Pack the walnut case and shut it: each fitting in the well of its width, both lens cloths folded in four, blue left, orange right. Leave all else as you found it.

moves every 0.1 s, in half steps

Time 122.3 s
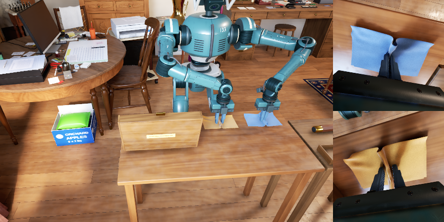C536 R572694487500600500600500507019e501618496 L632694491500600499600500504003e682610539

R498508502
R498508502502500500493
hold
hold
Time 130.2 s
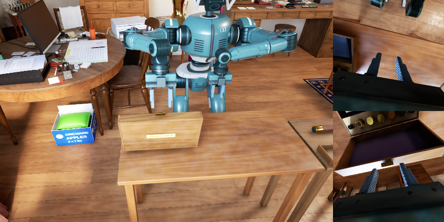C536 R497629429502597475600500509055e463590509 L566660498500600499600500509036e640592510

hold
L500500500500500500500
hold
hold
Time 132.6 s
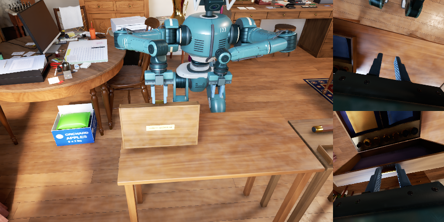C536 R494635449501598479600500509036e449594519 L567660498500600500600500509030e640592510

R491528604512500500500e452508552
R494542600512500502500
R492554596510500501500
R493564592510500499500
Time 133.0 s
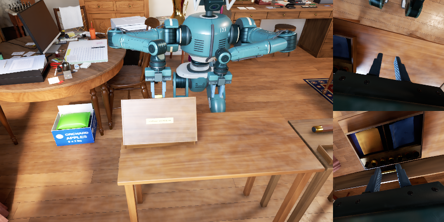C536 R493643470501599486600500508036e439597531 L566660498500600500600500509030e640592510

R492572586510500499500
R494580574510500501500
R495584564510500501500
R497584550510500501500
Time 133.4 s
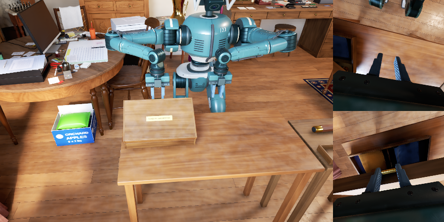C536 R491660486501600492600500509036e434603539 L567660498500600500600500509030e640592510

R497580538510500501500
R498572528508500501500
R497562520506500501500
R498550512e501504494
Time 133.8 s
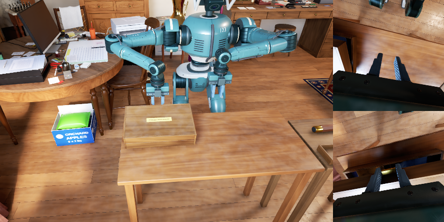C536 R491676493500600497600500509036e433607541 L567660498500600500600500509030e640592510

R499538508504500499500
R499524504
R500516502
R500510502
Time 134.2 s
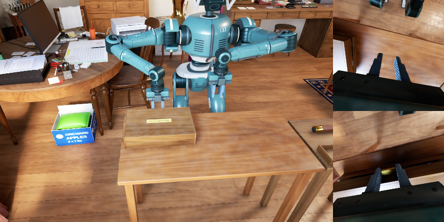C536 R491682494500600499600500509036e434608540 L567660498500600500600500509030e640592510

R500506502502500500500
R500504502
R499504504
hold
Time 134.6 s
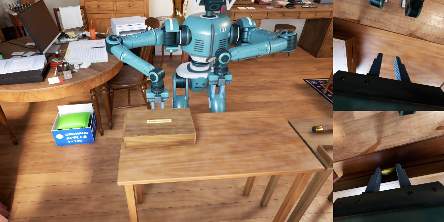C536 R491683494500600500600500509036e434608539 L567660498500600500600500509030e640592510

R499502504
R499502504
R499502504
hold
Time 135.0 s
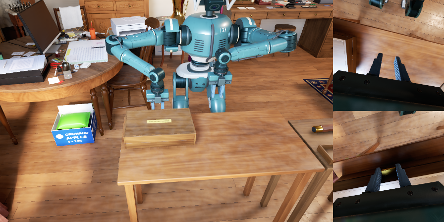C536 R491684494500600499600500509036e434608540 L567660498500600500600500509030e640592510

hold
R500498500500500500500
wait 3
R500500500500500500514
R500500500500500500508
hold
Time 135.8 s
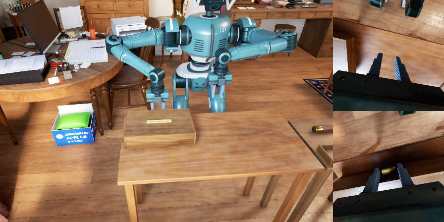C536 R491684494500600499600500509044e434609539 L567660498500600500600500509030e640592510

hold
R500498502500500500505
R499482510502500500500
R495462520502500500506
